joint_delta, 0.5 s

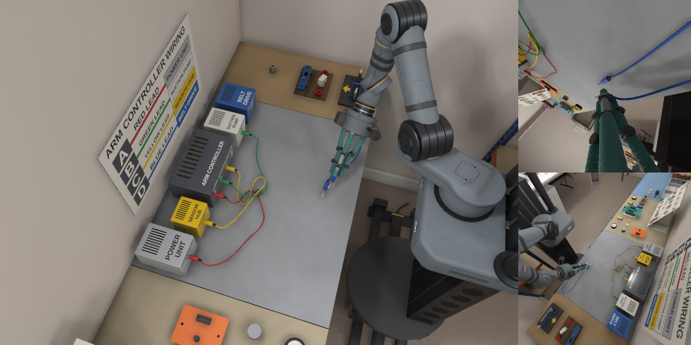R joints 25 32 48 135 -120 -50 100, 384 -77 864, 14 70 -70, -13 -69 -71, 16. Torso joints 763. Camera 413 615 1963, 16 -48 -86, -95 -30 -1

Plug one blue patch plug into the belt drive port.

R508522475464679451586492
